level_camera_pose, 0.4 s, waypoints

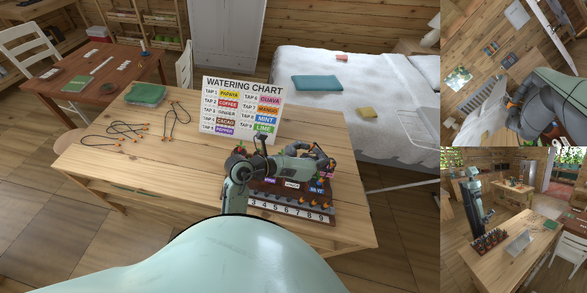R 295 454 342, 65 20 73, 75 -3 -66, 0, tips 23 43 129, 24 68 132, 8 54 76, -14 52 67. Base. Camera 1575, 0 79 61, 100 0 0
R574613336565520573575497434000t500500500i500500500m500500500r500500500 B500500500

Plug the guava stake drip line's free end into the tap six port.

R573613334566519573575498434000t503516491i504483488
